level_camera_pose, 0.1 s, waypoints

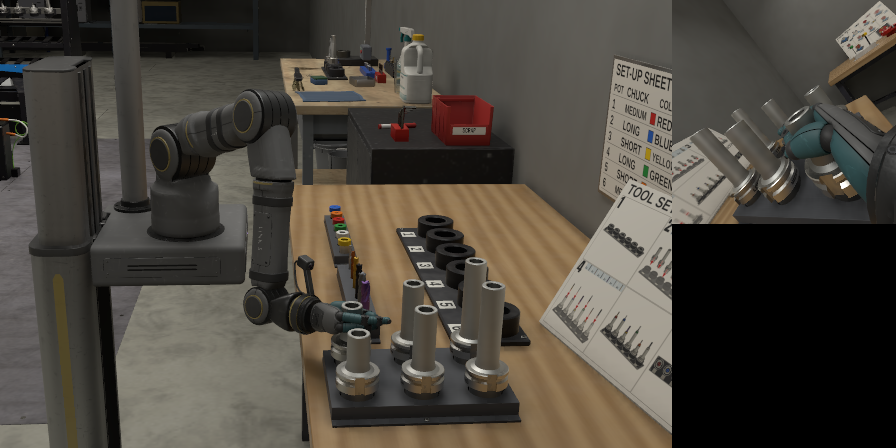R 81 520 1164, 100 0 -1, -1 -12 -99, 0, tips 21 60 85, 17 65 106, 4 31 86. Base. Camera 616, 1 30 95, 100 -2 0
R520630541600500499499488401000t500500500i500500500m500500500 B500500500

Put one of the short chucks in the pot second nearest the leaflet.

R520630541600501499499487401000t502513485i501497499m501490480
